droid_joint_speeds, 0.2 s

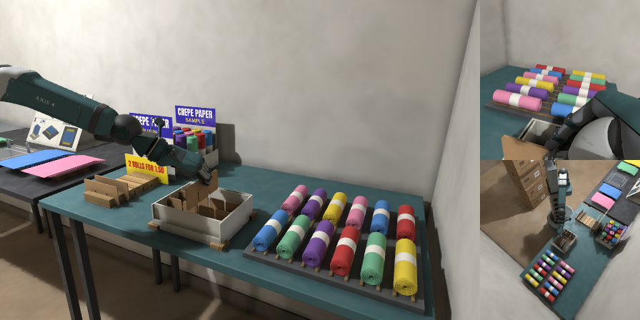R joints 109 39 78 11 49, -149 -727 116, 30 -53 -79, -83 -56 5, 0, tips 15 41 124, 22 53 125, 5 54 125. Torso joints 480. Base. Camera -887 -485 432, 85 -41 -32, -43 -90 0

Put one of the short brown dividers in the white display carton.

[0.01, 0.03, 0.01, -0.04, 0.00, 1.00, 0.000, 0.000, 0.000, 0.000, 0.000, 0.000, 0.000, 0.000, 0.000, 0.000, 0.000, 0.000, 0.00]
